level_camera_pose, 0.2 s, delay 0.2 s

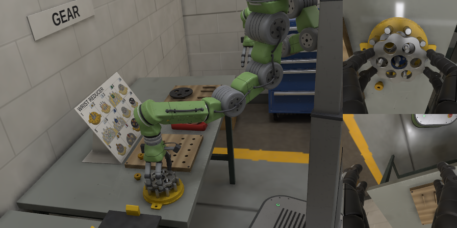R 365 616 1803, 0 100 0, -56 0 -83, 126, tips 18 -74 147, 18 74 147, -18 74 147, -18 -74 147. L -137 711 956, 0 100 0, -27 0 -96, 87, tips 19 53 147, 18 -50 147, -18 -50 147, -18 53 147. Base. Camera 761, -6 44 90, 99 14 0
R591654701500600500444500417126t500500500i500500500m500500500r500500500 L466678489500600500473500404087t500500500i500500500m500500500r500500500 B500500500

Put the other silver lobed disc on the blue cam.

L466679489500600500472500404072t500488500i501519499m501521499r501476499
